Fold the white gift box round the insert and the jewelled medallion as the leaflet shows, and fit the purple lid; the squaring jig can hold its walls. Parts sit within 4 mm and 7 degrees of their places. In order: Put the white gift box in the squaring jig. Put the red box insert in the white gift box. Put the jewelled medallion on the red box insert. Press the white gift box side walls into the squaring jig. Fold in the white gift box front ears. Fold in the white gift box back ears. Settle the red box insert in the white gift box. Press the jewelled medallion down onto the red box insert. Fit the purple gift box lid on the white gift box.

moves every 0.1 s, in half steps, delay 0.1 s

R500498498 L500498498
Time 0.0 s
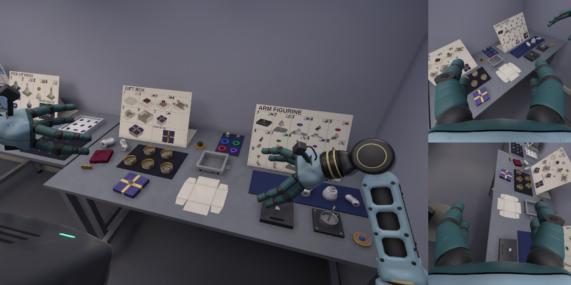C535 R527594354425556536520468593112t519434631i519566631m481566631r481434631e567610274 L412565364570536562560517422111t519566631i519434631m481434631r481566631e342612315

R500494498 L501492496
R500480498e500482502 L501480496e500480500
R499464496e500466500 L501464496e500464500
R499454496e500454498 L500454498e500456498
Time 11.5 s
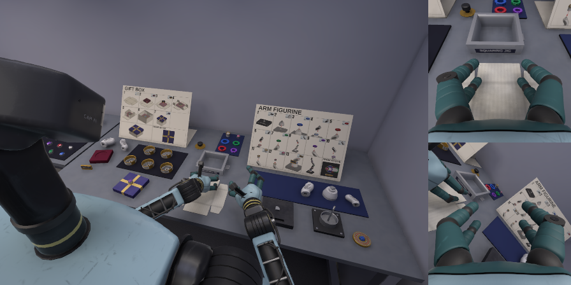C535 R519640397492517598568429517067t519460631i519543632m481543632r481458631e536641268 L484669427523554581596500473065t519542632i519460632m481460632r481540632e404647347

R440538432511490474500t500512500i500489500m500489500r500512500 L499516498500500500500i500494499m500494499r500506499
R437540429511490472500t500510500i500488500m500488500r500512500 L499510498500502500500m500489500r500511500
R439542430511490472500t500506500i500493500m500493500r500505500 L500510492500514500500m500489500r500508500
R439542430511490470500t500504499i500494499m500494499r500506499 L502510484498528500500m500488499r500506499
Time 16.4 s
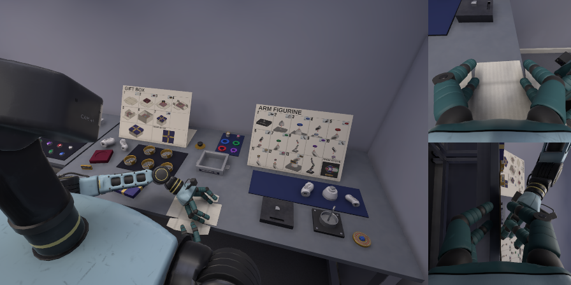C535 R469678372467500594500400500020t519483631i519519631m481519631r481481631e500646251 L487671390580554474469500405075t519546631i519454631m481454631r481547631e375629373

Rt500505500i500496500m500496500r500504500
Rt500504500i500496500m500496500r500504500
Rt500504500i500496500m500496500r500504500 Lr500503500
Rt500505500i500496500m500496500r500504500
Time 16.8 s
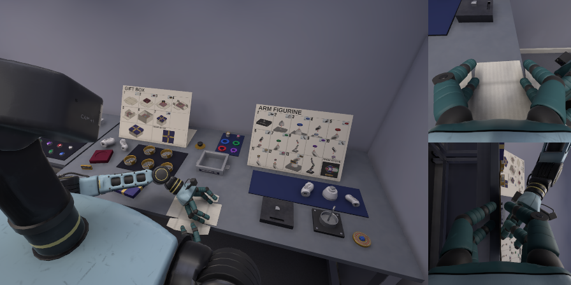C535 R469678372467500594500400500010t519488631i519515631m481515631r481485631e500646251 L487671390580554474469500405075t519546631i519454631m481454631r481547631e375629373

Ri500496500m500496500r500504500
Rt500505500i500496500m500496500r500504500
Rt500505500i500496500m500496500r500504500
Rt500501500i500499500m500499500r500501500
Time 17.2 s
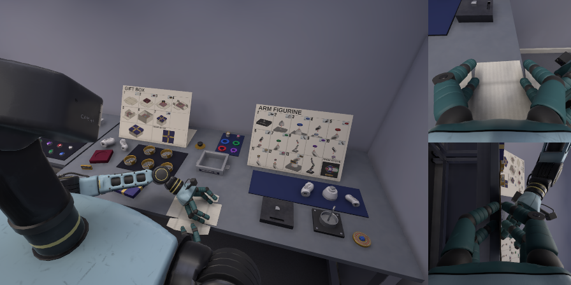C535 R469678372467500594500400500001t519493631i519510631m481510631r481490631e500646251 L487671390580554474469500405075t519546631i519454631m481454631r481547631e375629373

Rt500508496i500488495m500488495r500512495
Rt500518489i500473483m500473483r500526484
Rt500526481i500462470m500462470r500536471 Lm500506500
Rm500464471r500534473 Lr500502500
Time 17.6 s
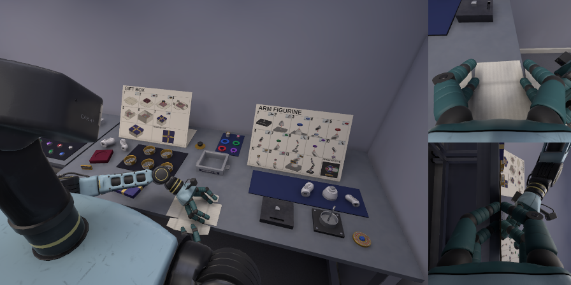C535 R469678372467500594500400500000t519496630i519507630m481507630r481495629e500646251 L487671390580554474469500405075t519546631i519454631m481454631r481547631e375629373

Rr500533474
Rt500524483
hold
L498494491500498500500
L498470491500492500500
L497438495500482502500e467466517
L494402499500472502500r500501500
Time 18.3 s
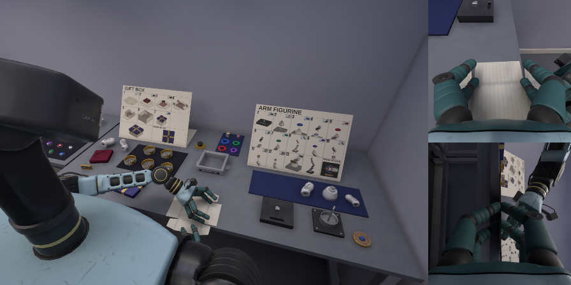C535 R469678372467500594500400500000t519496629i519507630m481507630r481495629e499646251 L487669390580554476471500404075t519546631i519454631m481454631r481548631e374628373

R500486502 L480388507498464501500r500499500
R501466506504500499500 L457388523498458501500m500498500r500498500
R504442515509500498500 L431412539498456501500m500496500
R507426529511500497500 L407444553498454501500m500495500
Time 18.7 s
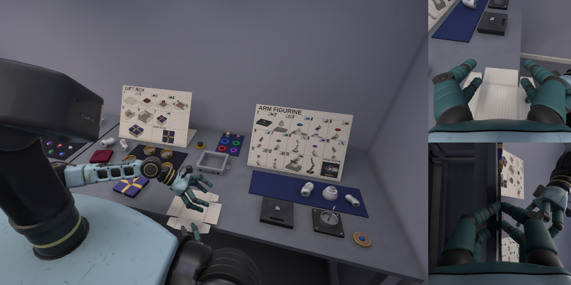C535 R469675372467499594500400499000t519496629i519507630m481507630r481495629e500646251 L483653393583556492491499400075t519546631i519454631m481458631r481547631e365620377

R512426552511500498500 L390474564498456501500
R518440585506502499500 L380492570498456501500
R524458613502504500500 L377498573498456501500t500511500i500488500m500488500r500511500e409466457
R530476631498506500500 L377502575498456501500t500514500i500486500m500486500r500514500
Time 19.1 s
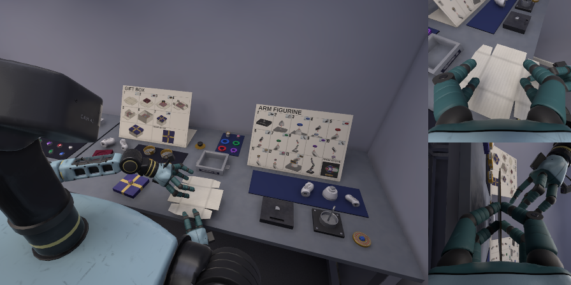C535 R471665381467495594499400494000t519496629i519507630m481507630r481495629e504648255 L466648403582556512515498401076t519546631i519454631m481454631r481547631e351614373

R532484639498506501500 L377500575498456501500
R533490642496506501500 L377500575497456503500
R533492642494506501500 L377500575497456503500i500497500
R535496642489506502500 L377500573497456503500r500501500
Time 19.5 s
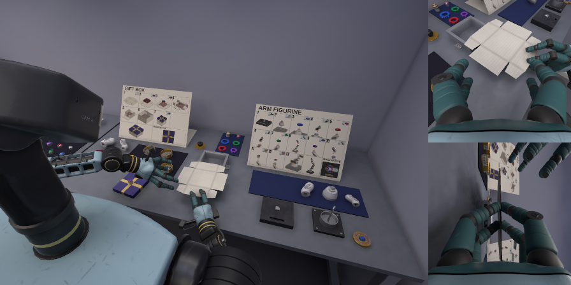C535 R476662403470495595499400495000t519496629i519507630m481507629r481495629e510654274 L447648416576557530539497408102t519560631i519441631m481441631r481560631e338609366

R536500640483504504500 L377500573499456504500m500499500
R538504641478502507500 L377500573499456504500
R538508631474502506500t500523485 L377500573499456504500
R536512614472500506500 L377498575500456502500
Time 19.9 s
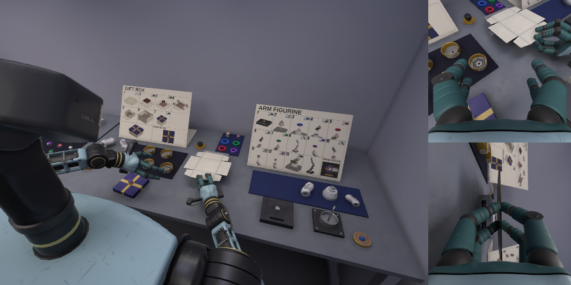C535 R481663426471502596501400503000t519496629i519507630m481507630r481495629e516653297 L427648428566559546559497420104t519560631i519440631m481440631r481560631e330604359

R529518583469500507500 L377498575500456502500
R520524552465500508500 L377498575499456504500
R514524526467502508500 L377498573497456503500
R510516509476502505500e540458537 L377498573497456503500
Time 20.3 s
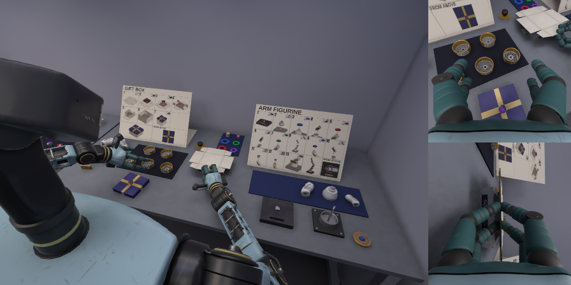C535 R485666439471516594506402519000t519496629i519507630m481507630r481495629e524645314 L407649441553560560576497436104t519560631i519440631m481440631r481560631e326600354

Re526472521 L377498573499456504500
R502502499 L377498573499454504500
L377498575499454504500
L377498575499454504500
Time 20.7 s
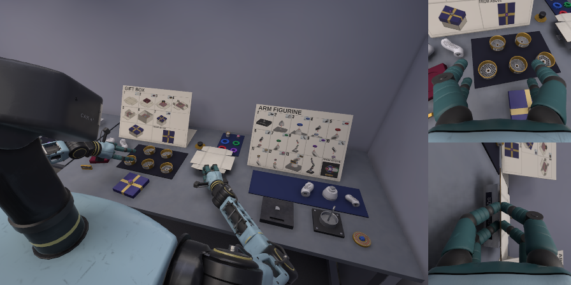C535 R486667440472523593507404526000t519496629i519507630m481507630r481496629e528641318 L387649453537562570590497456104t519560631i519440631m481440631r481560631e325598353

L379500575499456504500e512504519
L379504575499456504500
L381512574499454504500
L382526572499454504500
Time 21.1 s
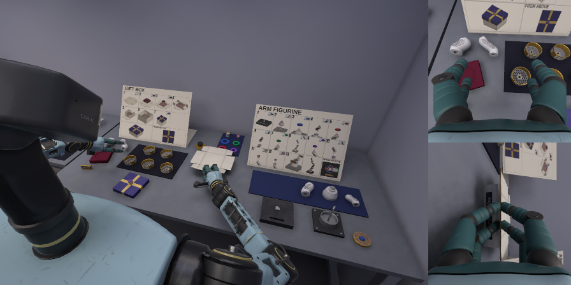C535 R486667440471523593507404526000t519496629i519507630m481507630r481496629e529640319 L367649465518563575598498478104t519560631i519440631m481440631r481560631e326599355

L396536563499456504500
L413542553499462504500
L440536535499472504500
L469522519
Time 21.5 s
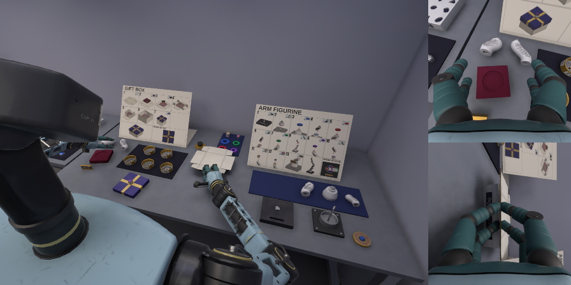C535 R486667440472523593507404526000t519496629i519507630m481507630r481496629e529640319 L350655476500564577600499500104t519560631i519440631m481440631r481560631e331603360

L488510507
hold
hold
hold
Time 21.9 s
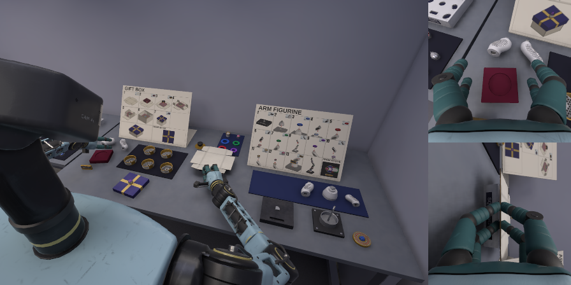C535 R486667440472523593507404526000t519496629i519507630m481507630r481496629e529640319 L347657477496564577600500505104t519560631i519440631m481440631r481560631e333605362

hold
hold
L505498497
L507496498
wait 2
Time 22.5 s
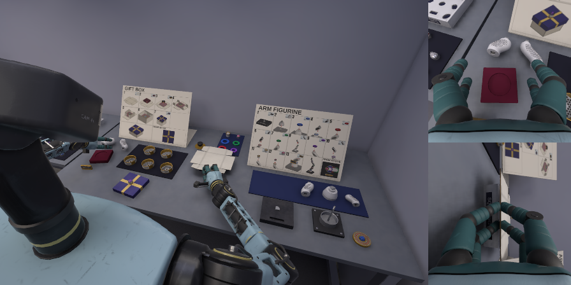C535 R486667440472523593507404526000t519496629i519507630m481507630r481496629e529640319 L348657477496564577600500505104t519560631i519440631m481440631r481560631e333605362

hold
R502502499500498502500 L502522499
L502546500
L500562500
Rt500518490i500470480m500471480r500525483 L500562502
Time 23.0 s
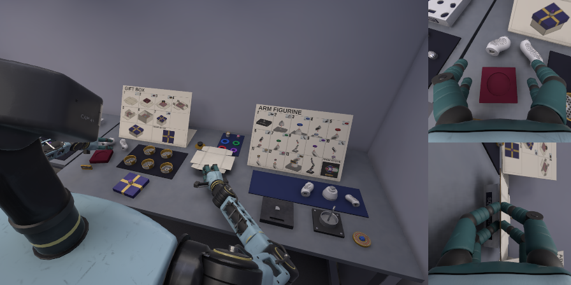C535 R486667440471523593507404526000t519496629i519507630m481507630r481496629e529640319 L348659478496564577600500505104t519560631i519440631m481440631r481560631e334606362

Rt500506497i500489495m500489495r500509495 L500552500
Rt500499500i500501500m500501500r500499500 L500542498
Rt500497500i500503500m500503500r500497500 L500526498500500500500
R500498498t500496500i500505500m500504500r500495500
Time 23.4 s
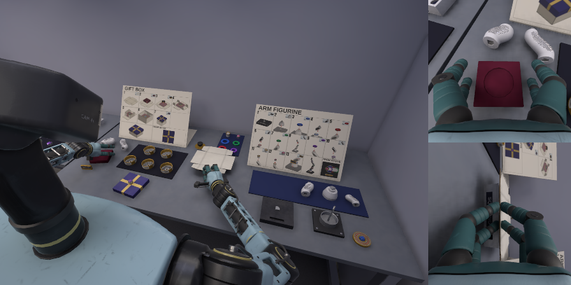C535 R486668440471523593507404526000t519494630i519508630m481508630r481495629e529640319 L348669478496564577600500505104t519560631i519440631m481440631r481560631e337610364

R500498498500498500500t500488500i500513500m500511500r500487501
R500498498t500487501i500511501m500513501r500484502 Lt500494500i500506500m500505500r500494500
Rt500491501i500507501m500508501r500482502 Lt500495501i500504501m500504501r500495501
Rr500483502 Lt500486502i500521503m500521503r500479503
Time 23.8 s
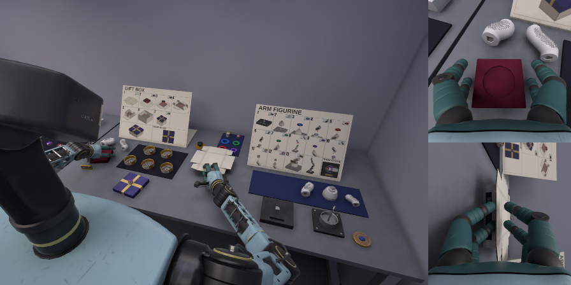C535 R486667441470523593507404526018t519483630i519517630m481517630r481488629e530639319 L348670478496564577600500505102t519559631i519441631m481441631r481559631e337611364

Rr500484501 Lt500495500i500504500m500504500r500496500
Rm500499500r500485501
Rr500486500 Lt500500499i500497498m500494498r500505498
Rr500486500 Li500500499
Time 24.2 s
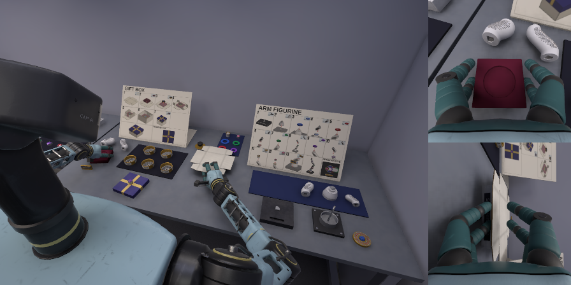C535 R486666441470524592506404527023t519480631i519520631m481521631r481481631e530639320 L348671478496564577600500505083t519550632i519450633m481448632r481552632e337611364

Lt500497500i500503500m500504500r500496500
Lt500485500i500522500m500525501r500475501
Lt500500499i500501500m500504500r500496500
Rr500487501 Lt500499500i500501500m500503500r500497500
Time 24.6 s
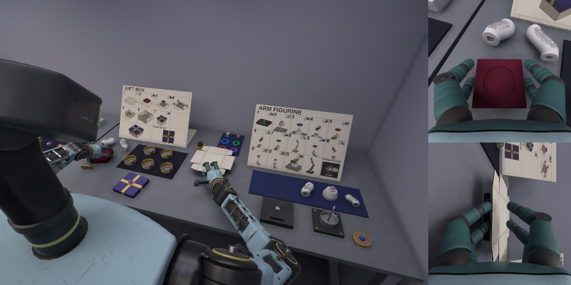C535 R486666441470524592506404527023t519480631i519520631m481520631r481479631e531638320 L348670478496564577600500505075t519545631i519454632m481449632r481550632e337611364

Lt500508500i500491499m500502499r500499499
hold
R503514495 Li500496499
R503516495r500489500 Lm500504500r500497500
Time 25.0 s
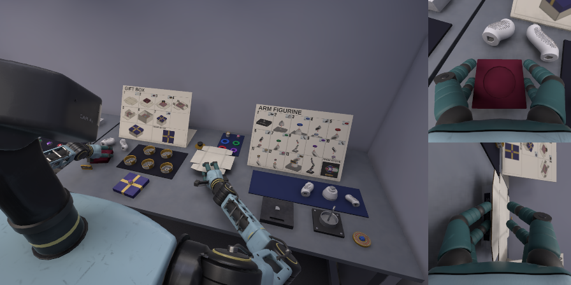C535 R486666441470524592506404527023t519480631i519520631m481520631r481478632e531638320 L348671478496564577600500505078t519548631i519453632m481449631r481551631e337611364

Lr500496500
R504516491r500490499 Lm500504500
R510516476 Lm500504500r500495501
R517514457 L502496499m500505500
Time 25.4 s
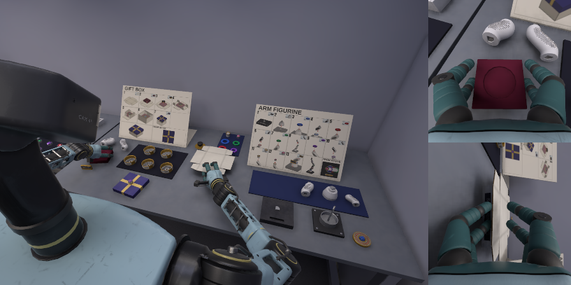C535 R486667441470524592506404527023t519480631i519520631m481520631r481480632e531638320 L348670478496564577600500505081t519549631i519451631m481449631r481551630e338611364

R524514436r500486500 L502484499r500495501
R529510425501502504500r500485500 L503468497500502500500r500494501
R536496420496500509500 L502442499500510500500m500506501
R541478417488498514500r500484500 L505418497500518500500
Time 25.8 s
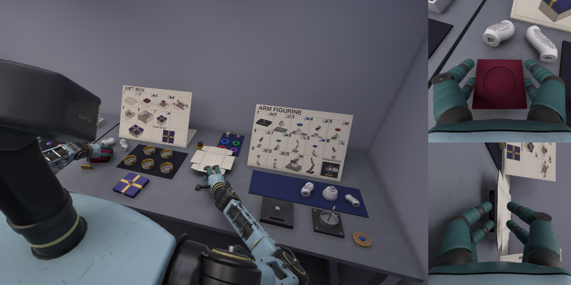C535 R488667434470525592506404528023t519480631i519520631m481520631r481482631e535639314 L348669478496564577600500505081t519549631i519451631m481449630r481551631e337610364

R547450415479496520500r500485500 L517396490500530500500r500494501e465448481
R550426411471492526500 L535390476500538500500r500493501
R553410408466492529500r500506500 L561410453500542500500m500507501
R553412408464490528500r500512500 L586440434500542500500
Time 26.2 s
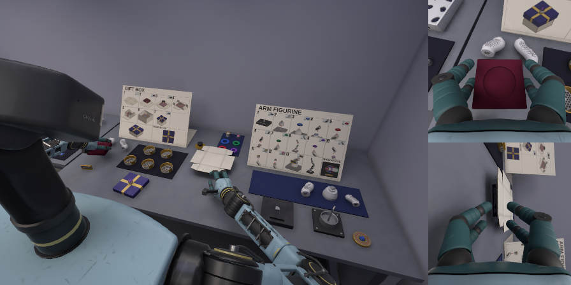C535 R495661421466531589513408537023t519480631i519520631m481520631r481467631e548631305 L350655477506564576600500492081t519549631i519451631m481449631r481551631e332604361

R548424421467492525500r500512500 L605470423500540500500
R540440438472494520500r500508500 L614486419500540498500m500508501r500492500
R528462461482496514500 L619494416500538498500
R513478479 L619496416499538498500
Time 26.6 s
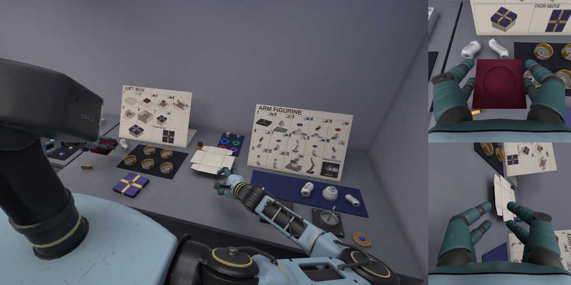C535 R502649408458541581523418553023t519480631i519520631m481520631r481478631e562608299 L364648467522564574596501471081t519549631i519451631m481449631r481550631e326599355

L620496414498538500500m500509502r500492501
L620496414498540500500
R500498498500500500500 L620496414500540500500
L620496414500540498500m500509501r500491501
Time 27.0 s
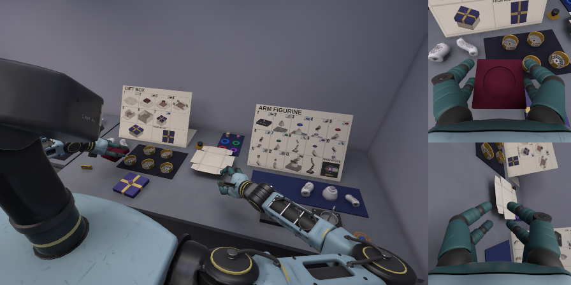C535 R504646406456542579525421556023t519480631i519520631m481520631r481480631e564603297 L383647454536564568588501453081t519549631i519451631m481450631r481550631e324597352

L618496413499538498500m500509500
L618496413499538498500m500510500r500490501
L617496415498538500500e510508517
L610496420500536500500
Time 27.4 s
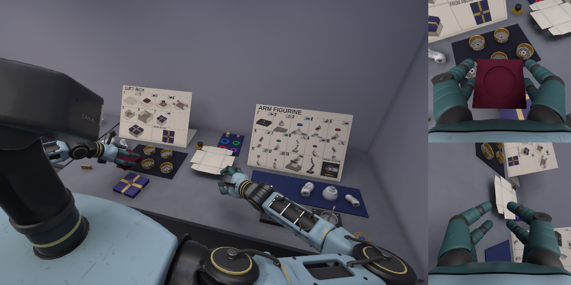C535 R504646406456542579525421556023t519480631i519520631m481520631r481480631e564603297 L402646440549564559577500436081t519549631i519451631m481450631r481551631e324597352

L592496434500530500500r500489501
L568496451500522498500m500510500
L540498471
hold
